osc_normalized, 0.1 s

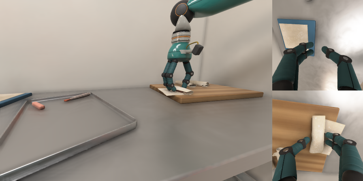R 506 -296 890, 0 -3 -100, -8 100 -3, 42, tips 0 -30 146, 12 29 147, -12 29 147. L 507 308 935, 19 0 -98, -98 1 -19, 21, tips 0 20 145, 12 -19 146, -12 -18 147. Base. Head -18 12. Camera 183 -29 956, 93 -30 -21, -31 -95 0

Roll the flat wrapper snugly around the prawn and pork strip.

[0.000, 0.000, 0.006, 0.000, 0.000, 0.000, 0.34, 0.000, 0.000, 0.000, 0.000, 0.000, 0.000, 0.000, 0.000, 0.000, 0.000, 0.000, 0.000, 0.000, 0.000, 0.000, 0.65, 0.000, 0.000, 0.000, 0.000, 0.000, 0.000, 0.000, 0.000, 0.000, 0.000, 0.000, 0.000, 0.000, 0.000]
